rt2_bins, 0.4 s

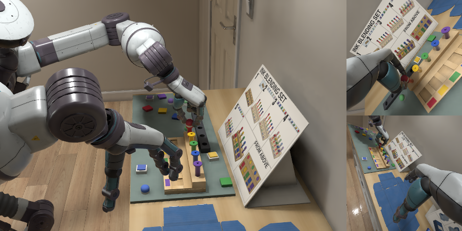R 498 -636 291, 0 0 -100, 87 50 0, 119, tips 21 -14 152, 30 130 154, 6 130 155. L 734 -111 112, 3 21 -98, -90 43 6, 8, tips 14 -37 152, 24 -75 155, 9 -56 79. Base. Camera 443 -1235 763, 18 86 -48, 98 -22 -3

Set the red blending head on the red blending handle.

0 128 128 128 128 128 128 0 128 128 128 128 128 128 128 128 128 129 128 131 128 128 128 234 121 152 135 124 106 136 128 128 128 128 128 128
